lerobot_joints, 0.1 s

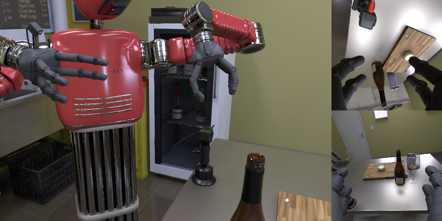R joints 45 44 -19 139 64 -62 116, 465 -93 383, 63 75 -22, 75 -66 -11, 126, tips 18 -74 147, 18 74 147, -18 74 147, -18 -74 147. L joints 115 68 -85 138 86 -93 -45, 413 274 307, 50 4 -86, 35 90 25, 74, tips 19 45 147, 18 -46 147, -18 -45 146, -18 45 147. Torso joints 505. Camera 1078 -145 505, -88 35 -31, 37 93 1
{"right_j1.pos": 44.6, "right_j2.pos": 44.4, "right_j3.pos": -18.8, "right_j4.pos": 139.0, "right_j5.pos": 64.4, "right_j6.pos": -61.9, "right_j7.pos": 115.7, "right_grip.pos": 100, "right_thumb_x.pos": 18.4, "right_thumb_y.pos": -73.8, "right_thumb_z.pos": 146.7, "right_index_x.pos": 18.4, "right_index_y.pos": 73.6, "right_index_z.pos": 146.7, "right_middle_x.pos": -18.4, "right_middle_y.pos": 73.6, "right_middle_z.pos": 146.7, "right_ring_x.pos": -18.4, "right_ring_y.pos": -73.6, "right_ring_z.pos": 146.7, "left_j1.pos": 114.9, "left_j2.pos": 68.3, "left_j3.pos": -85.4, "left_j4.pos": 138.2, "left_j5.pos": 86.1, "left_j6.pos": -93.1, "left_j7.pos": -45.4, "left_grip.pos": 59, "left_thumb_x.pos": 18.9, "left_thumb_y.pos": 44.7, "left_thumb_z.pos": 147.0, "left_index_x.pos": 18.4, "left_index_y.pos": -45.6, "left_index_z.pos": 146.6, "left_middle_x.pos": -18.4, "left_middle_y.pos": -45.0, "left_middle_z.pos": 146.3, "left_ring_x.pos": -18.4, "left_ring_y.pos": 45.1, "left_ring_z.pos": 146.7, "t1.pos": 505.0}

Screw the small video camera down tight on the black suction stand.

{"done": true}
